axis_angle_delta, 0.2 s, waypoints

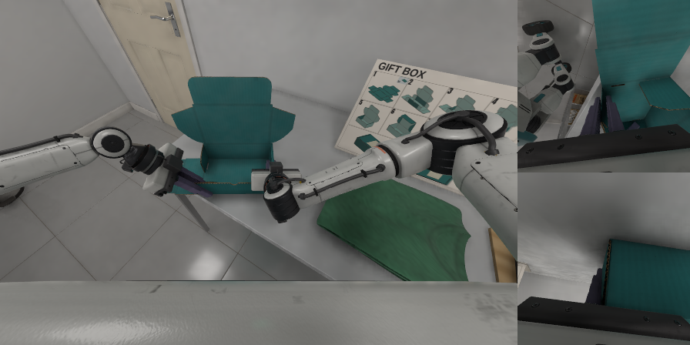R 513 -43 29, 82 2 -57, -1 100 1, 8. L 409 158 29, 2 -57 -82, 100 3 1, 13. Base. Head 0 54. Camera 142 0 496, 58 0 -81, 0 -100 0

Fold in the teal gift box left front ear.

right position: 0.0 0.1 -0.1; rotation: 0.75 -0.59 0.29 0.2; gripper: 0.0
left position: 0.0 0.1 0.0; rotation: -0.07 0.83 -0.55 0.5; gripper: 0.0
base: 0.0 0.0 0.0
head: -0.1 0.0
